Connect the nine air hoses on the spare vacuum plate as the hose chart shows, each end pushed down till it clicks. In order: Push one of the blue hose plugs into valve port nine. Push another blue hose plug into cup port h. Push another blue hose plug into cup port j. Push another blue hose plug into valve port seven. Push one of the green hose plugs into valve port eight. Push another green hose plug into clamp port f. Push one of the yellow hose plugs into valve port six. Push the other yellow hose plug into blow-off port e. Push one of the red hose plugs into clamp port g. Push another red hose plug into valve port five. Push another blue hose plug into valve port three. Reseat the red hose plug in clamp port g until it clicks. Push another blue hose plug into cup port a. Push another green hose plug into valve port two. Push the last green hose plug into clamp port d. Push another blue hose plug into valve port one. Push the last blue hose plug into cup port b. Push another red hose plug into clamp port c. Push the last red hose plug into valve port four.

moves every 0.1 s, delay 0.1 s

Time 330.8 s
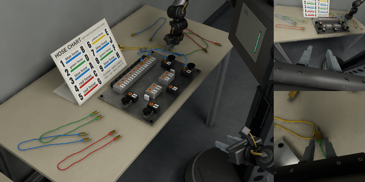C542 R555806690483594530587500549028e585695710 L577728441456550575586500551040e672693405

R498502504
R498503504
R498503505
R497503504
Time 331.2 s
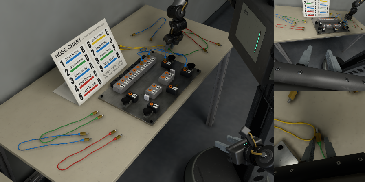C542 R554807692483594530587500549028e586695710 L577728441456550575586500551040e672693405

R497502504
R497502504
R498503505
R498503505
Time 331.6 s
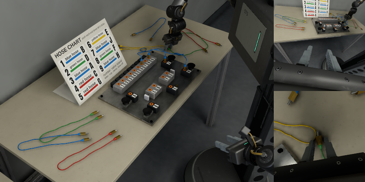C542 R553808693483594530587500549028e586695710 L577728441456550575586500551040e672693405

R500500500
hold
hold
hold
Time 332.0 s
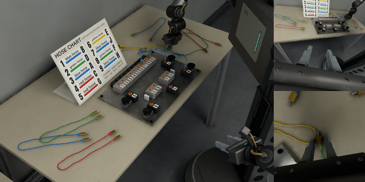C542 R552808693483594530587500549028e586695710 L577728441456550575586500551040e672693405

hold
hold
R501500500500500500472
hold
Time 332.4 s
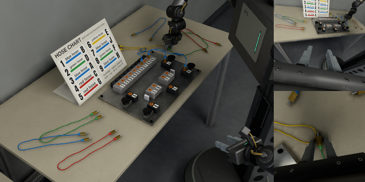C542 R553808693483594530587500549028e586695710 L577728441456550575586500551040e672693405

hold
hold
hold
hold
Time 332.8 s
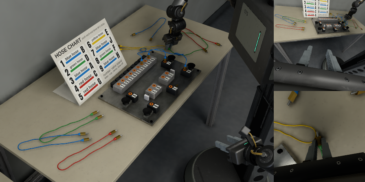C542 R553808693483594530587500549013e586695710 L577728441456550575586500551040e672693405

hold
hold
R503496495
R505490490
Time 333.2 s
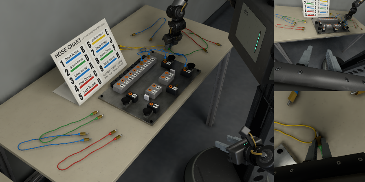C542 R553808693483594530587500549013e586695710 L577728441456550575586500551040e672693405

R504480488
R499474490500498500500
R485478501500494500500
R471488513500490500500
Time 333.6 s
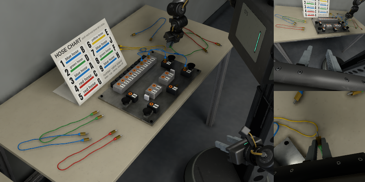C542 R553800689482594529586500551013e587693711 L577728441456550575586500551040e672693405

R459498523500486500500
R452503527500485500500
R449505529500484500500
R449505528500484501500
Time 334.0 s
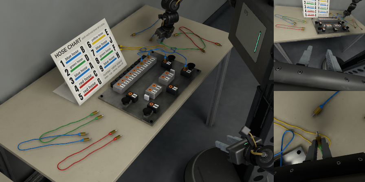C542 R537799698478594526576500565013e588692711 L577728441456550575586500551040e672693405

R450505527500484501500
R451506527501484501500e479505489
R455509525501486501500e475507486
R462513521500488501500
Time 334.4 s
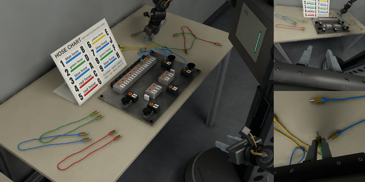C542 R518802709473594520559500580013e581693708 L577728441456550575586500551040e672693405

R476516513500492501500
R488515507500496501510
R496509502501499500505
hold
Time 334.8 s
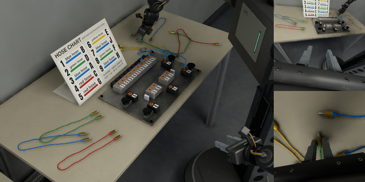C542 R509808714471594517552500586023e574698703 L577728441456550575586500551040e672693405

hold
R501500500500500501500
hold
hold
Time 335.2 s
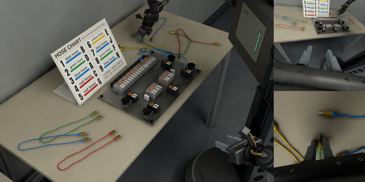C542 R509808714470594518551500586018e573698702 L577728441456550575586500551040e672693405

R500499500502500503500
R499499500504500507500
R499498500508500514500
R500498501511500519500
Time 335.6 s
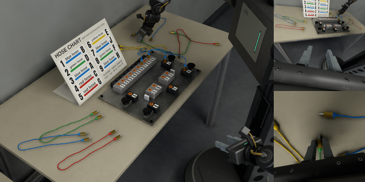C542 R508808714464591521551500586018e575698703 L577728441456550575586500551040e672693405

R500497501514500523500
R500497501514500524500
R500498500514500524500
R500498500513500523500
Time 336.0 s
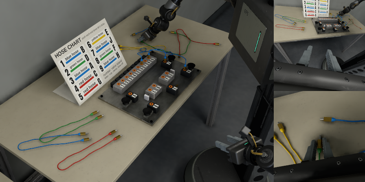C542 R508807714440571536551500586018e581701706 L577728441456550575586500551040e672693405

R501499500511500518500
R501499500508500513500
hold
hold
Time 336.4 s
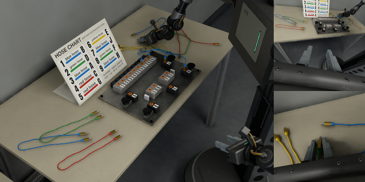C542 R508806714427551544552500586018e580709703 L577728441456550575586500551040e672693405

R500500500500500501500
hold
hold
R501502499
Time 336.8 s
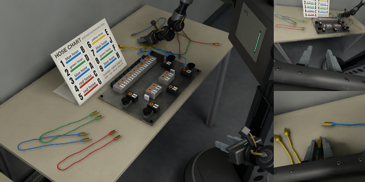C542 R508806714426550544552500586018e580710703 L577728441456550575586500551040e672693405

R502503498501499501482
hold
R501502499500500500500
R501502500
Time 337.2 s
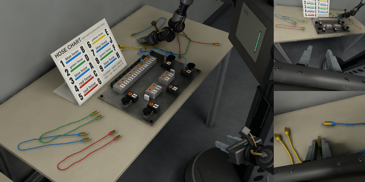C542 R509807713425549544551500586014e579711702 L577728441456550575586500551040e672693405

hold
hold
hold
hold
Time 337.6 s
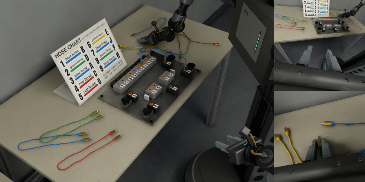C542 R509807713425549545551501586013e579711702 L577728441456550575586500551040e672693405

R501493500
R501481500
R499462500
R500448500
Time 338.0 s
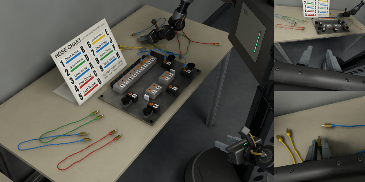C542 R509802713426550545551500586013e581709704 L577728441456550575586500551040e672693405

R500438499500500500500
R500436497499500498500
R500447491496501494500
R500460485494502491500
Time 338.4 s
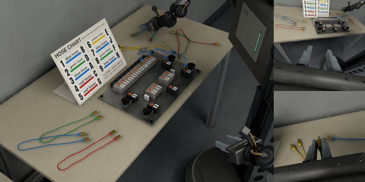C542 R509779712427552544552500586013e592695712 L577728441456550575586500551040e672693405

R500472480492503488500
R501481477491503486500
R503488476490504485500
R503491474489504484500
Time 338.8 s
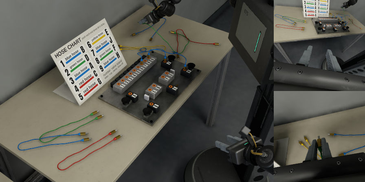C542 R510769704437567540554501584013e597687715 L577728441456550575586500551040e672693405

R504491468487506480500
R504490460484507475500
R505490453481508472500
R506492450479508472500e451485474 Le500501500
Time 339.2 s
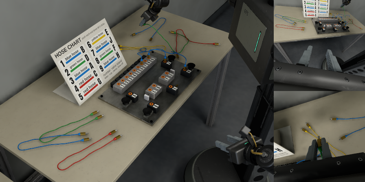C542 R511765691460587528560501580013e585686710 L577728441456550575586500551040e672693405

R507495449478508473500e455479473 Le500501500
R506495450478508474500e460477472
R506496449477507474500e461479469
R505497449477507475500e464483469
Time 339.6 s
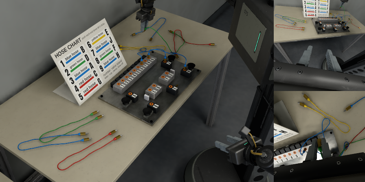C542 R514763671496600503568501573013e568679700 L577728441456550575586500551040e672693405

R504500450477507476500e466487468
R503505452477507478500e469499469
R502516461481506483500
R502531472486504488500
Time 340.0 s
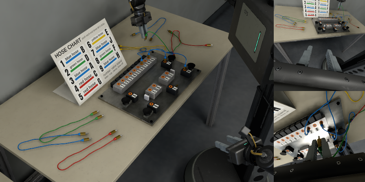C542 R515764652525593472574500567013e555675688 L577728441456550575586500551040e672693405

R502546485492502493500
R501553494496501497500
R500545499
R500532500
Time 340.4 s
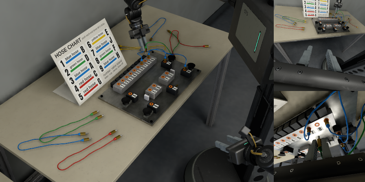C542 R516781646533587462576500565013e548686680 L577728441456550575586500551040e672693405

R500517499
hold
hold
hold
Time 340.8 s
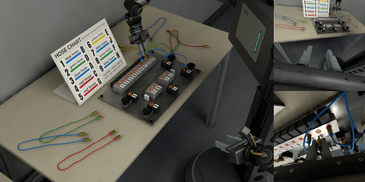C542 R516788646532587462576500565013e547692678 L577728441456550575586500551040e672693405

hold
hold
hold
hold
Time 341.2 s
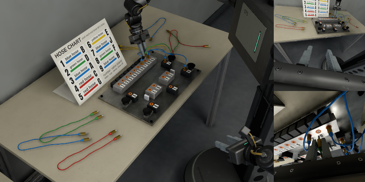C542 R516788646532587462576500565013e547692678 L577728441456550575586500551040e672693405

R500501501
R500503501
R501505501
R501506500
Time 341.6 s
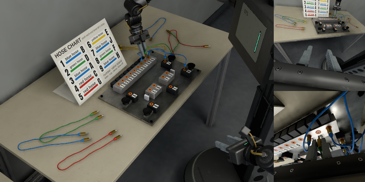C542 R516788646532587462576500565013e547692678 L577728441456550575586500551040e672693405

R500506500
R500506500
R500506500
R500506500
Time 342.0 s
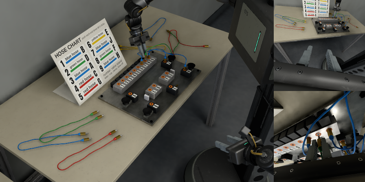C542 R516791647532587462576500565013e547694678 L577728441456550575586500551040e672693405

R500506500
R500506500
R500506500
R500506500
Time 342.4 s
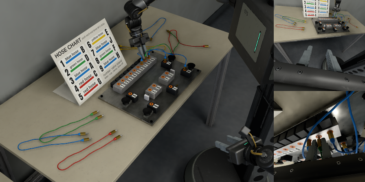C542 R516793647532587462576500565013e546695677 L577728441456550575586500551040e672693405

R500507500
R500509500
R500509500
R500510500
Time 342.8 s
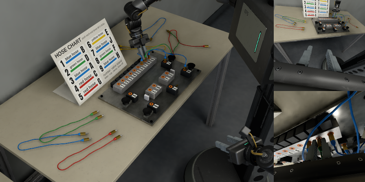C542 R516794647532587462576500565013e546696676 L577728441456550575586500551040e672693405

R500511500
R500513500
R500511500
hold
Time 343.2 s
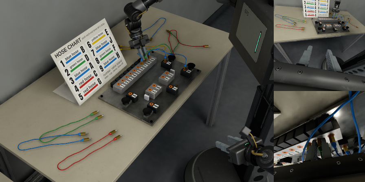C542 R516796647532586461576500565013e546698675 L578728441456550575586500551040e672693405

hold
hold
R501507501
R501504500
R500501500
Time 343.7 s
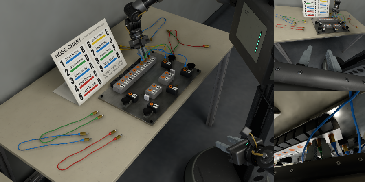C542 R516796646532587461576501565013e545698675 L578728440456550575586500551040e672693405

R500499500
R500498500
hold
hold
